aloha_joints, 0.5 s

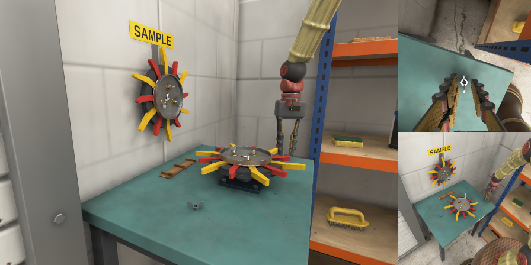R joints 47 33 37 80 0 30 27, 435 -436 37, 0 0 -100, -96 -27 0, 23. Torso joints 317. Base. Camera 430 372 260, 39 -90 -21, -92 -40 0
[0.825, 0.579, 0.639, 1.399, 0.007, 0.519, 0.467, 0.18, 0.317, 0.000, 0.000, 0.000]

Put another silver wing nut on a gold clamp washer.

[0.824, 0.610, 0.644, 1.380, 0.006, 0.504, 0.468, 0.00, 0.317, 0.000, 0.000, 0.000]
